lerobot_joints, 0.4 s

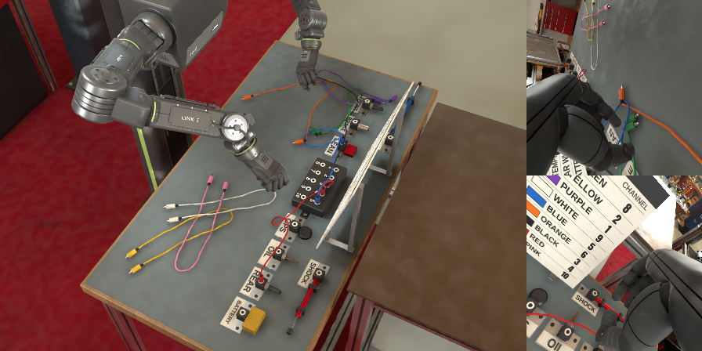R joints -36 119 17 121 59 -38 70, 491 -314 259, 0 0 -100, 100 0 0, 5, tips 15 26 91, 15 52 92, 5 37 62, -8 34 56, -18 32 50. L joints 5 72 -37 124 83 -38 -79, 366 210 106, 43 -7 -90, 17 99 0, 12, tips 13 -22 104, 13 -56 105, 5 -36 62, -8 -34 56, -18 -33 50. Torso joints 764. Base. Camera 902 -1080 1381, -31 54 -78, 89 46 -3
{"right_j1.pos": -35.9, "right_j2.pos": 118.6, "right_j3.pos": 17.5, "right_j4.pos": 121.4, "right_j5.pos": 59.5, "right_j6.pos": -38.2, "right_j7.pos": 69.6, "right_grip.pos": 7, "right_thumb_x.pos": 14.7, "right_thumb_y.pos": 26.3, "right_thumb_z.pos": 90.5, "right_index_x.pos": 15.0, "right_index_y.pos": 52.2, "right_index_z.pos": 91.7, "right_middle_x.pos": 5.3, "right_middle_y.pos": 36.5, "right_middle_z.pos": 62.3, "right_ring_x.pos": -8.2, "right_ring_y.pos": 33.8, "right_ring_z.pos": 55.7, "right_little_x.pos": -18.1, "right_little_y.pos": 32.4, "right_little_z.pos": 49.7, "left_j1.pos": 4.8, "left_j2.pos": 71.7, "left_j3.pos": -37.0, "left_j4.pos": 124.1, "left_j5.pos": 83.3, "left_j6.pos": -38.1, "left_j7.pos": -79.0, "left_grip.pos": 14, "left_thumb_x.pos": 12.9, "left_thumb_y.pos": -22.1, "left_thumb_z.pos": 104.3, "left_index_x.pos": 12.8, "left_index_y.pos": -56.1, "left_index_z.pos": 105.3, "left_middle_x.pos": 5.3, "left_middle_y.pos": -36.4, "left_middle_z.pos": 62.3, "left_ring_x.pos": -8.2, "left_ring_y.pos": -33.9, "left_ring_z.pos": 55.7, "left_little_x.pos": -18.3, "left_little_y.pos": -32.6, "left_little_z.pos": 49.6, "t1.pos": 764.4, "forward.pos": 0.0, "left.pos": 0.0, "turn_left.pos": 0.0}

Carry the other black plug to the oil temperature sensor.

{"right_j1.pos": -36.0, "right_j2.pos": 118.6, "right_j3.pos": 17.5, "right_j4.pos": 121.4, "right_j5.pos": 59.5, "right_j6.pos": -38.2, "right_j7.pos": 69.6, "right_grip.pos": 6, "right_thumb_x.pos": 14.8, "right_thumb_y.pos": 26.4, "right_thumb_z.pos": 90.5, "right_index_x.pos": 14.9, "right_index_y.pos": 52.7, "right_index_z.pos": 91.4, "right_middle_x.pos": 4.6, "right_middle_y.pos": 36.5, "right_middle_z.pos": 62.1, "right_ring_x.pos": -8.8, "right_ring_y.pos": 33.8, "right_ring_z.pos": 55.3, "right_little_x.pos": -17.9, "right_little_y.pos": 32.4, "right_little_z.pos": 49.7, "left_j1.pos": -1.5, "left_j2.pos": 83.3, "left_j3.pos": -34.5, "left_j4.pos": 114.2, "left_j5.pos": 110.3, "left_j6.pos": -42.3, "left_j7.pos": -93.5, "left_grip.pos": 14, "left_thumb_x.pos": 13.0, "left_thumb_y.pos": -22.0, "left_thumb_z.pos": 104.3, "left_index_x.pos": 12.1, "left_index_y.pos": -55.7, "left_index_z.pos": 104.9, "left_middle_x.pos": 5.3, "left_middle_y.pos": -36.4, "left_middle_z.pos": 62.3, "left_ring_x.pos": -8.2, "left_ring_y.pos": -34.0, "left_ring_z.pos": 55.8, "left_little_x.pos": -18.1, "left_little_y.pos": -32.4, "left_little_z.pos": 49.2, "t1.pos": 764.3, "forward.pos": -0.1, "left.pos": 0.1, "turn_left.pos": 0.0}
